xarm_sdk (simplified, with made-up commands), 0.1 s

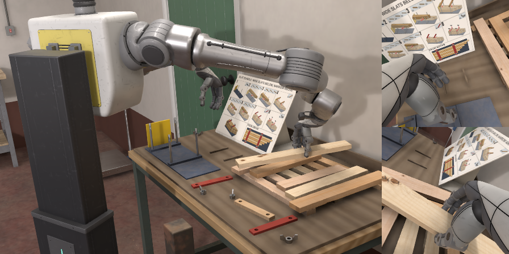R 556 -472 107, -6 7 -100, 69 72 1, 44, tips 14 20 134, 24 81 135, 7 80 135, -11 79 132. L 560 -96 246, -42 -1 -91, -88 26 40, 55, tips 13 -15 134, 25 -86 135, 6 -87 135, -11 -87 131. Base. Camera -906 -996 716, 79 54 -31, 54 -84 -8
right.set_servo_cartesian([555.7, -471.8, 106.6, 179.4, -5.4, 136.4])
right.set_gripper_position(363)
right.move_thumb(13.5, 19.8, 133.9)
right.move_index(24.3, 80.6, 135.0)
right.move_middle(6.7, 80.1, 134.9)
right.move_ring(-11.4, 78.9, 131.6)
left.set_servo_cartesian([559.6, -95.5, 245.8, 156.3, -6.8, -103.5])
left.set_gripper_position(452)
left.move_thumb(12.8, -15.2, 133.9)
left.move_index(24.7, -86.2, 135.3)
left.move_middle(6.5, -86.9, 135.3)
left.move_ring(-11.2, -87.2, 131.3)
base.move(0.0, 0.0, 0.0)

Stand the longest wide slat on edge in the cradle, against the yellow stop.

right.set_servo_cartesian([553.5, -451.2, 123.2, 177.7, -5.2, 123.6])
right.set_gripper_position(241)
right.move_thumb(16.2, 53.9, 124.0)
right.move_index(22.8, 60.7, 130.1)
right.move_middle(6.6, 70.4, 132.0)
right.move_ring(-11.3, 72.7, 130.6)
left.set_servo_cartesian([562.4, -114.7, 251.4, 152.2, -6.3, -100.5])
left.set_gripper_position(453)
left.move_thumb(13.2, -15.4, 134.1)
left.move_index(24.7, -86.4, 135.4)
left.move_middle(6.4, -87.0, 135.4)
left.move_ring(-11.3, -87.1, 131.3)
